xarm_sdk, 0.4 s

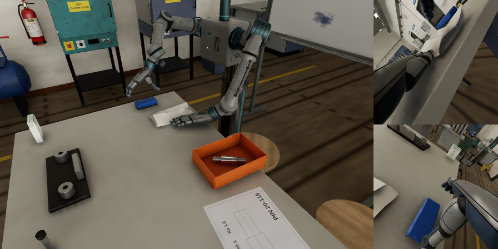R 672 86 948, 2 17 -99, 99 -13 0, 93, tips 15 -33 109, 21 125 104, 4 127 107, -12 127 104, -31 121 81. L 585 357 834, 36 -12 -92, -71 61 -36, 25, tips 49 -105 74, 27 -141 92, 4 -150 97, -18 -141 93, -39 -120 81. Camera 1102 1032 1492, -48 -65 -59, -80 60 -2
right.set_servo_cartesian([672.4, 85.9, 948.0, 180.0, -9.8, 82.6])
right.set_gripper_position(850)
right.move_thumb(15.0, -33.4, 108.5)
right.move_index(21.2, 125.4, 103.7)
right.move_middle(4.4, 127.0, 107.3)
right.move_ring(-12.3, 127.3, 104.1)
right.move_little(-30.7, 120.8, 81.1)
left.set_servo_cartesian([584.9, 356.6, 833.9, -158.9, 7.7, -127.8])
left.set_gripper_position(233)
left.move_thumb(48.7, -105.0, 74.3)
left.move_index(27.2, -140.8, 91.5)
left.move_middle(4.2, -150.1, 96.7)
left.move_ring(-17.8, -141.5, 92.7)
left.move_little(-39.2, -120.1, 81.1)

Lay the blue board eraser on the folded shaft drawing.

right.set_servo_cartesian([672.6, 87.1, 911.9, 179.9, -9.8, 82.1])
right.move_thumb(15.1, -29.0, 110.1)
right.move_index(21.2, 121.0, 108.0)
right.move_middle(4.4, 123.3, 110.8)
right.move_ring(-12.2, 122.2, 108.1)
right.move_little(-29.5, 118.3, 84.1)
left.set_servo_cartesian([584.7, 357.8, 828.9, -159.9, 8.0, -127.9])
left.set_gripper_position(228)
left.move_thumb(50.8, -103.2, 76.4)
left.move_index(27.1, -137.8, 94.9)
left.move_middle(4.2, -149.8, 96.2)
left.move_ring(-17.1, -142.0, 92.4)
left.move_little(-39.3, -119.3, 81.9)
